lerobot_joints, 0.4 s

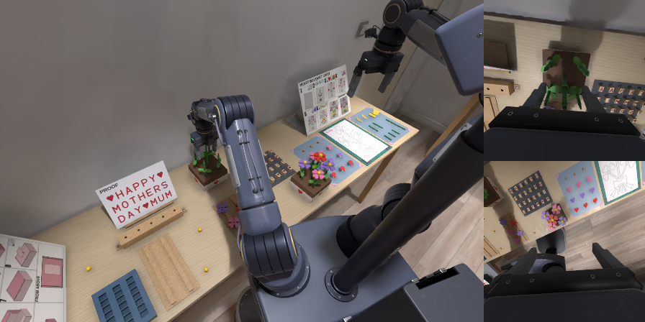R joints -36 7 -26 76 -17 100 8, 402 -252 522, 0 0 -100, 0 -100 0, 110. L joints -11 59 -29 63 6 60 14, 614 246 165, 0 0 -100, 36 -93 0, 70. Torso joints 595. Base. Camera -150 361 924, 65 -24 -73, -30 -95 4
{"right_j1.pos": -36.1, "right_j2.pos": 7.3, "right_j3.pos": -25.9, "right_j4.pos": 76.3, "right_j5.pos": -16.9, "right_j6.pos": 100.4, "right_j7.pos": 7.7, "right_grip.pos": 100, "left_j1.pos": -10.9, "left_j2.pos": 59.2, "left_j3.pos": -29.4, "left_j4.pos": 63.1, "left_j5.pos": 5.6, "left_j6.pos": 59.6, "left_j7.pos": 13.8, "left_grip.pos": 64, "t1.pos": 594.7, "forward.pos": 0.0, "left.pos": 0.0, "turn_left.pos": 0.0}

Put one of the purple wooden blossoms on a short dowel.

{"right_j1.pos": -36.2, "right_j2.pos": 7.3, "right_j3.pos": -25.9, "right_j4.pos": 76.3, "right_j5.pos": -16.9, "right_j6.pos": 100.4, "right_j7.pos": 7.7, "right_grip.pos": 100, "left_j1.pos": -12.9, "left_j2.pos": 54.7, "left_j3.pos": -30.1, "left_j4.pos": 61.6, "left_j5.pos": 4.5, "left_j6.pos": 65.8, "left_j7.pos": 14.4, "left_grip.pos": 64, "t1.pos": 594.7, "forward.pos": 0.0, "left.pos": 0.0, "turn_left.pos": 0.0}
